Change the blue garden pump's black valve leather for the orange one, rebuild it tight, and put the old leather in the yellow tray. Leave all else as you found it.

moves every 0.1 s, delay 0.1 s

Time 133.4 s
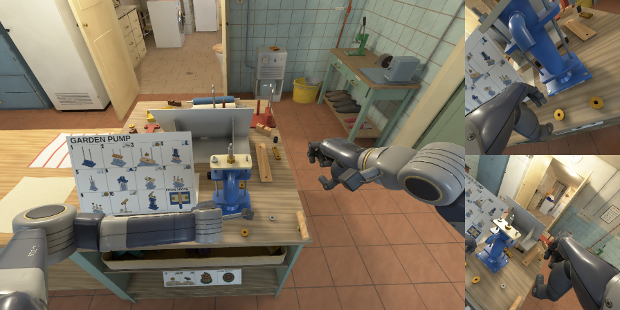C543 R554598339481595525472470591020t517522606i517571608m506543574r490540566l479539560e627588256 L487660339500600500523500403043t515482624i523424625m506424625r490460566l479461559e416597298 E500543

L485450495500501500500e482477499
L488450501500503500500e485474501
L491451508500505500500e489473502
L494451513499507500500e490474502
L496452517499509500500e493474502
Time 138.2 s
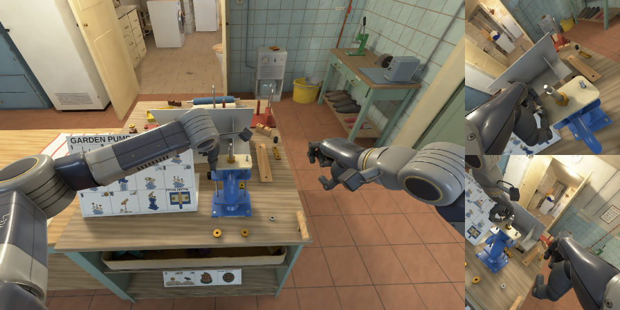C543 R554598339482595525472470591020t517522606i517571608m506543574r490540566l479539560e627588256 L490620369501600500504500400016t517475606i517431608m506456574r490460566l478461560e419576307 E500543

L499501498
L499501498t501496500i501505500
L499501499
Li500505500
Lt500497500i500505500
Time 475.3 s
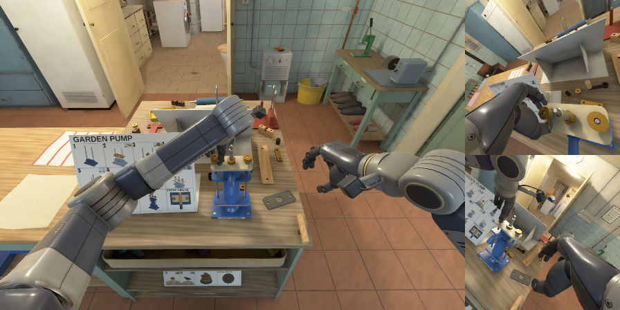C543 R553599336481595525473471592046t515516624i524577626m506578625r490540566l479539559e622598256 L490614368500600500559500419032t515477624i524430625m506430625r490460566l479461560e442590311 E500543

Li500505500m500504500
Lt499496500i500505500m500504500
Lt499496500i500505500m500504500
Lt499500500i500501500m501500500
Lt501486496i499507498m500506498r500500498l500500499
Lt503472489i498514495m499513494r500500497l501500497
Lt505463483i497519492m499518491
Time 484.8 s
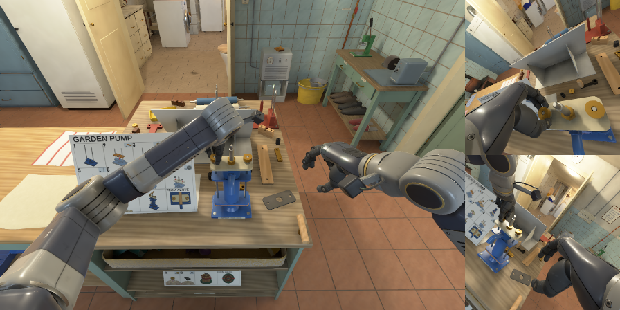C543 R553598336481595525473471592046t515516624i524577626m506578625r490540566l479539559e622598256 L490614368500600500540500408019t516472624i524438625m506437625r490458556l478458551e437591309 E500543

L498498499500515500500t501471489r500499500e485500496
L498498499501515500500m499515493
L498498499501516500500t502469488i497515495m499516493
L498498499500516499500t502466486i497516494m499517492
L498498499500515499500t503463483i497518493m500519491
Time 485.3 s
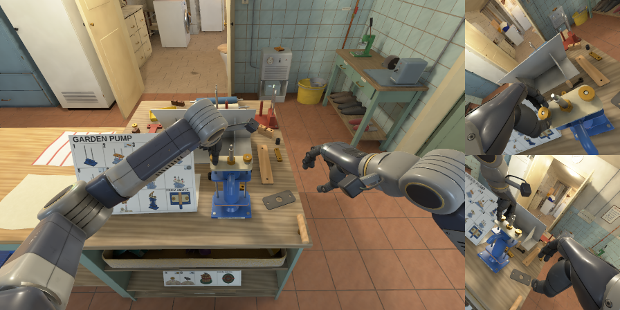C543 R553598336481595525474471592046t515516624i524577626m506578625r490540566l479539559e622598256 L490614368500600500511500401019t516472624i524438625m505437625r490457556l478458551e430592307 E500543

L498498499500515500500i497519492
L498498499500516500500t502463483
L498498499500516500500e489499496
L499498499500515500500
L499498499500515499500
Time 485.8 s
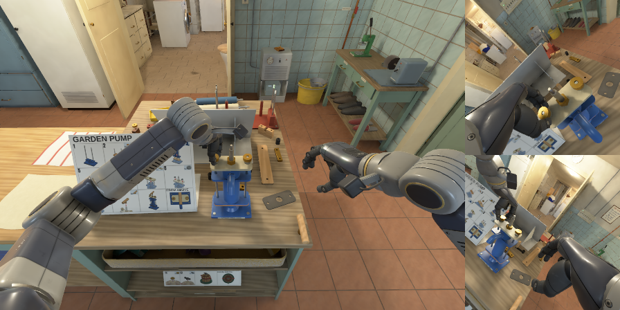C543 R553598336481595525473471592046t515516624i524577626m506578625r490540566l479539559e622598256 L490614368500600500482500402019t516472624i524438625m505437625r490457556l478458551e424593304 E500543

L499498499500516499500
L499498499501516500500
L499498499501515500500
L498497499500515499500
L498498500500515499500
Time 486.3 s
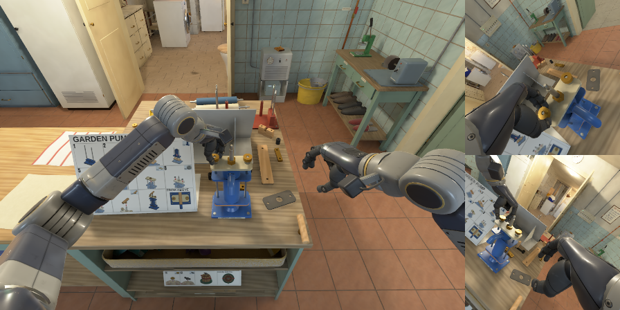C543 R553598336481595525473471592046t515516624i524577626m506578625r490540566l479539559e622598256 L491614368500600500454500411019t516472624i524438625m505437625r490457556l478458551e421594302 E500543

L498498500500516500500e496495500
L498498500500516500500
L498498500500515500500
L498498500500512500500
hold
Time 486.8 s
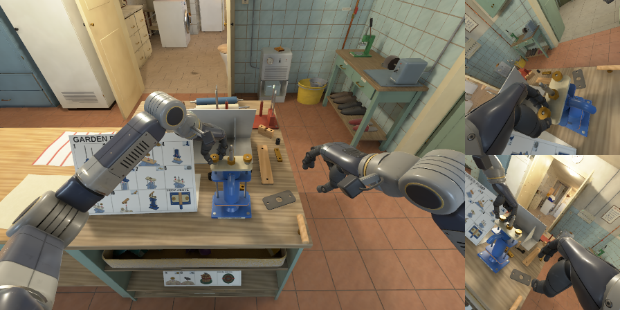C543 R553599336481595525474471592046t515516624i524577626m506578625r490540566l479539559e622598256 L491614368500600500431500428019t516472624i524438625m505437625r490457556l478458551e419594302 E500543

hold
hold
L499499499500500500500t501463483
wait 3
L499499499
hold
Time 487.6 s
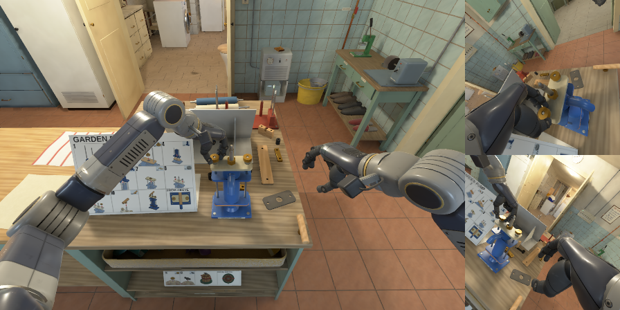C543 R553599336481595525473471592046t515516624i524577626m506578625r490540566l479539559e622598256 L491615368500600500428500430019t516472624i524438625m505437625r490457556l478458551e419594302 E500543

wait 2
Lt500473490i498513495m500514494
Lt500492498i499504499m500504499
Lt500501500i500499500m500499500
Lt500502500i500498500m500498500
Lt500503500i500497500m500497500
Lt500503500i500496500m500495500
Lt499510500i500489500m500489500r500502503l500501501
Lt499507500i500491500r500502506l501502505
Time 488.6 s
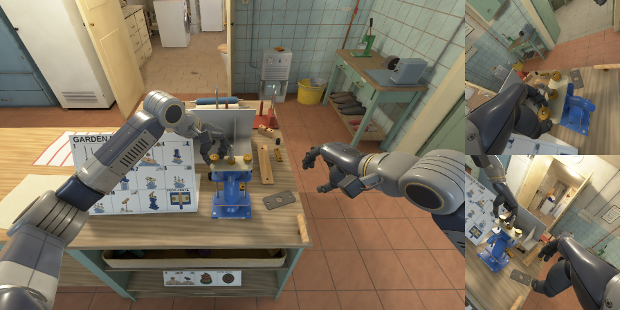C543 R553599336481595525473471592046t515516624i524577626m506578625r490540566l479539559e622598256 L491614368500600500429500430028t516476624i524433625m505432626r490457556l478458551e419593302 E500543

Lm501494499r500501505l500502504
Lr500500503l501502504
Lr500500502l500501505
Lt500499500r500500502
L499500499500495500500t500499500r500500502
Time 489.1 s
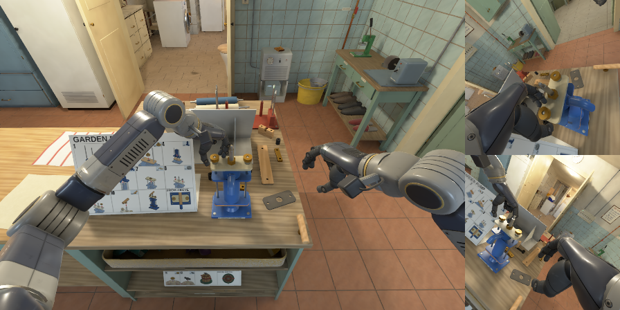C543 R553599336481595525473471592046t515516624i524577626m506578625r490540566l479539559e622598256 L491614368500600500429500430043t515483624i524425625m506425625r490459562l478461557e419593302 E500543

L499499499500478500500r500500502
L499499499500461500500r500500502
L500499499500454500500
L500499500501453500500r500500502
L500499500501453501500e526493514
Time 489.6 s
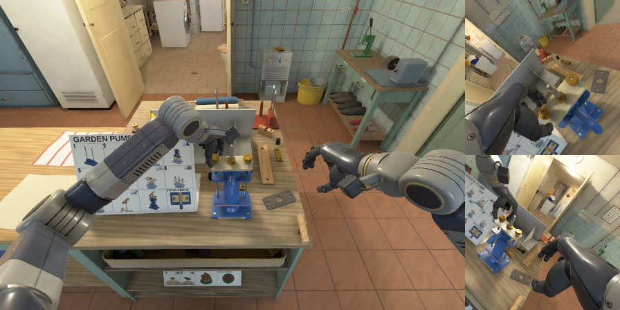C543 R554599336482595525473471592046t515516624i524577626m506578625r490540566l479539559e622598256 L490615368500600499478499402042t515482624i524425625m506425625r490459565l478461559e422594303 E500543

L500499499500453501500
L499499499500453500500
L499498498500457500500e537490513
L500498498500474501500
L499499498500491501500
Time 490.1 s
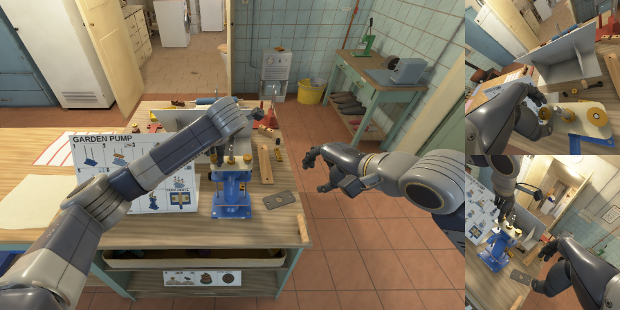C543 R553599336481595525474471592046t515516624i524577626m506578625r490540566l479539559e622598256 L490614368501600500556500417042t515482624i524425625m506425625r490459566l478461559e439590310 E500543

hold
Lt500495500i500505500m500504500
hold
Li500505500m500504500
L500499499t500496500i500505500m500504500
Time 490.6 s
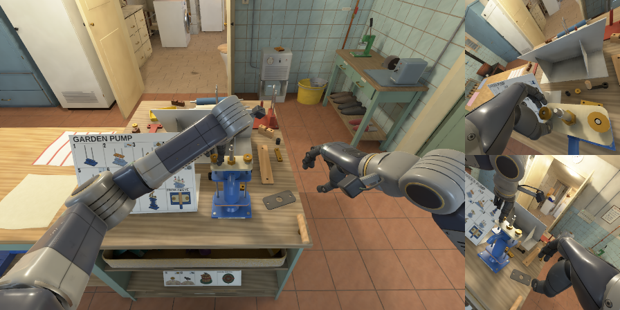C543 R553598336482595525473471592046t515516624i524577626m506578625r490540566l479539559e622598256 L490614368500600500559500419034t515478624i524429625m506428625r490459566l478461559e441590311 E500543

Lt500496500i500505500m500504500
Lt500496500i500505500m500504500
Lt500496500i500506500m500504500
Lt500496500i500505500m500504500
Lt500501500i500501500m500504500
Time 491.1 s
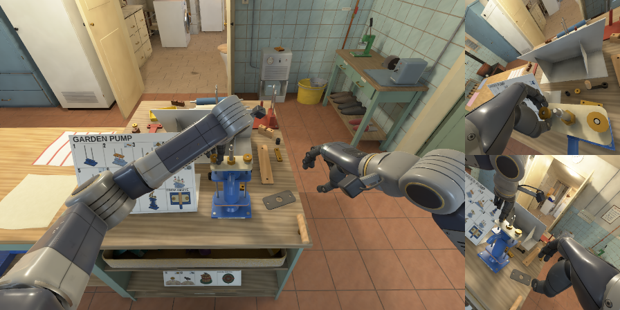C543 R553598336481595525474471592046t515516624i524577626m506578625r490540566l479539559e622598256 L490614368500600500559500419024t515474625i524436626m506434625r490459566l478461559e441590311 E500543

Lm500505500
Lt500490498i499507498m500503499r500500499
Lt502474492i498514496m499509496r500500497l501499498
Lt503470489i498516494m499512494
Lt503472490i497515495r500500497l501499497
Li497516495m500513495r500500497
L499499499500501500500l501500498
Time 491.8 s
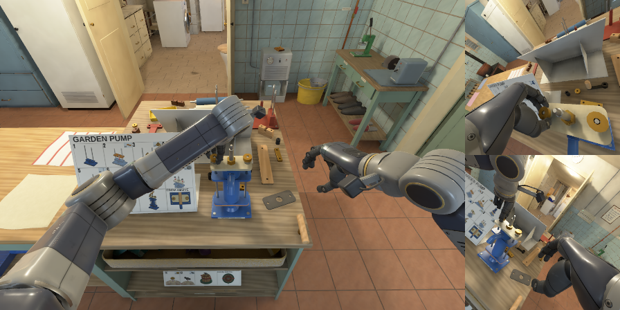C543 R553598336481595525474471592046t515516624i524577626m506578625r490540566l479539559e622598256 L490614368500600500559500419019t515471624i524437626m506436625r490459563l479460557e441590311 E500543

L499499499500507500500i497516494m500512495r500500497l500500498
L499500499500513500500
L499500499500516500500t502472490r500500497l500500498
L499500499500516500500
L499500499500516500500r500499497l500499498
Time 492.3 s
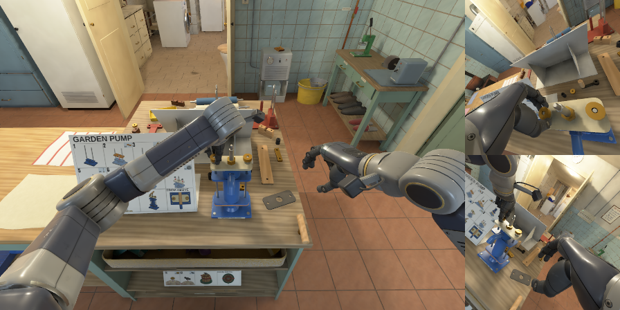C543 R553598336481595525473471592046t515516624i524577626m506578625r490540566l479539559e622598256 L490614368500600500542500409020t515472624i524438626m506437625r490459559l479460554e437591310 E500543

L499499499500516500500
L499499499500515500500e486500496
L499499499500515499500r500499499l500499499
L499499499500516499500
L499499499500516500500l500499499
